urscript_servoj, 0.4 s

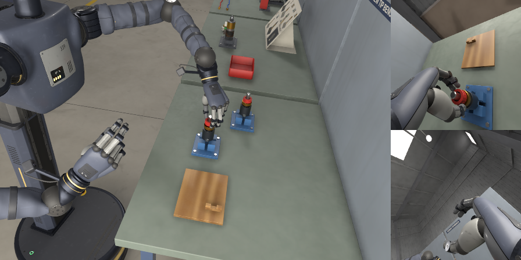R joints 19 74 -50 117 -126 -58 -108, 428 -203 305, 10 95 30, 68 -28 68, 62, tips 15 8 124, 23 85 125, 6 85 125, -10 40 66, -22 39 59. L joints 97 48 -108 97 90 -41 5, 586 167 130, 0 1 -100, -72 70 0, 38, tips 15 -21 124, 23 -74 125, 6 -73 126, -10 -40 65, -21 -38 58. Torso joints 727. Base. Camera 774 -728 797, -20 76 -62, 94 32 8
servoj([0.3395, 1.2864, -0.8728, 2.0478, -2.2033, -1.0175, -1.8935]) # right
rq_move(89) # right
set_thumb([0.015, 0.008, 0.124]) # right
set_index([0.023, 0.085, 0.125]) # right
set_middle([0.006, 0.085, 0.125]) # right
set_ring([-0.010, 0.040, 0.066]) # right
set_little([-0.022, 0.039, 0.059]) # right
servoj([1.7000, 0.8444, -1.8771, 1.6953, 1.5680, -0.7109, 0.0903]) # left
rq_move(154) # left
set_thumb([0.015, -0.021, 0.124]) # left
set_index([0.023, -0.074, 0.125]) # left
set_middle([0.006, -0.073, 0.126]) # left
set_ring([-0.010, -0.040, 0.065]) # left
set_little([-0.021, -0.038, 0.058]) # left
set_torso([0.727])
set_base([0.000, 0.000, 0.0000])

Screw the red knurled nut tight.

servoj([0.3316, 1.2738, -0.8823, 2.0300, -2.2201, -1.0319, -1.8921]) # right
rq_move(90) # right
set_middle([0.006, 0.086, 0.125]) # right
set_little([-0.021, 0.039, 0.059]) # right
servoj([1.5981, 0.7969, -1.7591, 1.8381, 0.9696, -1.0468, 1.1003]) # left
set_thumb([0.015, -0.020, 0.124]) # left
set_ring([-0.010, -0.040, 0.066]) # left
set_little([-0.021, -0.039, 0.060]) # left
set_torso([0.735])
set_base([0.000, 0.000, 0.0002])
